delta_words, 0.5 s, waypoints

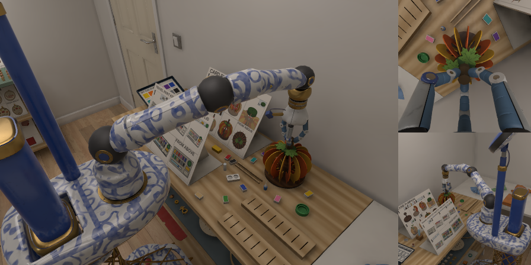R 301 636 770, 0 100 0, 54 0 84, 17, tips 0 -17 146, 14 8 146, -14 8 145. Base. Camera 821, -4 60 80, 100 6 0

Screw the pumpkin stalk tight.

R down 1 away 1 cw 18 close 15t500515493i483489489m518489489 B500500500
